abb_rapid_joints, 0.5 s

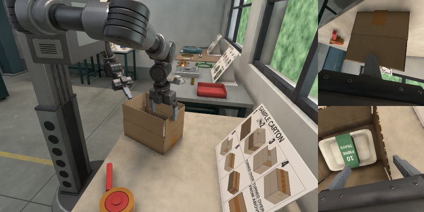R joints 89 23 -114 101 -59 -8 -72, 508 -140 188, 7 12 -99, 86 -51 0, 110. L joints -4 29 -67 136 26 -54 -2, 303 27 181, 57 -59 -58, 72 70 0, 0. Torso joints 856. Base. Camera 571 -858 589, -11 89 -45, 99 13 2
T_ROB_R: MoveAbsJ [89.4,22.5,-113.7,101.3,-59.1,-7.7,-72.4], vmax, fine, tool0;
T_ROB_R: g_MoveTo 109.6;
T_ROB_L: MoveAbsJ [-4.3,29.0,-66.7,136.1,25.9,-54.1,-1.5], vmax, fine, tool0;
T_ROB_L: g_MoveTo 0.0;
Set_torso [855.9];
Set_base [0.0,0.0,0.0];

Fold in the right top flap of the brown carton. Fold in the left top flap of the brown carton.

T_ROB_R: MoveAbsJ [87.3,20.3,-113.5,106.4,-59.9,-12.6,-65.5], vmax, fine, tool0;
T_ROB_L: MoveAbsJ [6.6,27.1,-68.6,126.5,16.3,-53.1,14.1], vmax, fine, tool0;
